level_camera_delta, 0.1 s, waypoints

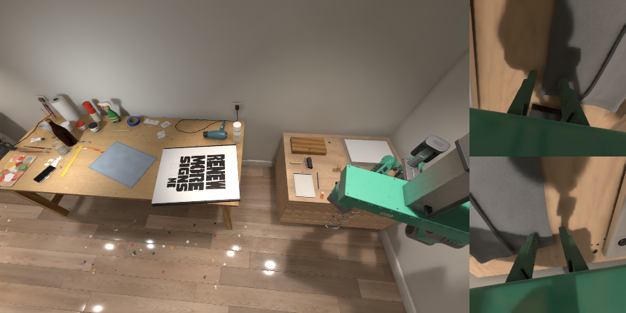R 1282 1405 798, 7 100 0, 2 0 100, 40. L 1095 1405 801, 7 100 0, -2 0 -100, 40. Base. Camera 2040, -2 80 60, 100 2 0

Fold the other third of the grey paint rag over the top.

R501514501501501499492 L501514501501501499492 B500500500
